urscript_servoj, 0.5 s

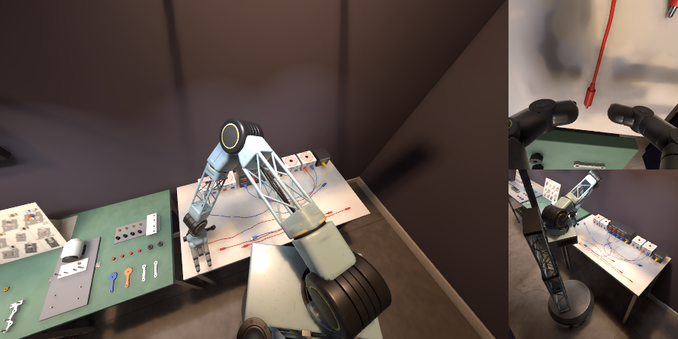R joints -34 75 37 110 -97 22 -71, 243 558 939, -15 18 -97, -84 -54 3, 32, tips 0 -29 158, 30 125 156, 0 26 160, -30 125 157. Torso joints 849. Base. Head 6 53. Camera 13 213 1993, 60 6 -80, 10 -100 0
servoj([-0.5926, 1.3091, 0.6443, 1.9222, -1.6968, 0.3855, -1.2331])
rq_move(202)
set_thumb([0.000, -0.029, 0.158])
set_index([0.030, 0.125, 0.156])
set_middle([0.000, 0.026, 0.160])
set_ring([-0.030, 0.125, 0.157])
set_torso([0.849])
set_base([0.000, 0.000, 0.0000])
set_head([0.0977, 0.9207])

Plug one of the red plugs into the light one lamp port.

servoj([-0.6042, 1.3314, 0.6332, 1.9071, -1.7583, 0.3829, -1.2002])
set_index([0.030, 0.125, 0.157])
set_base([0.000, 0.000, 0.0006])
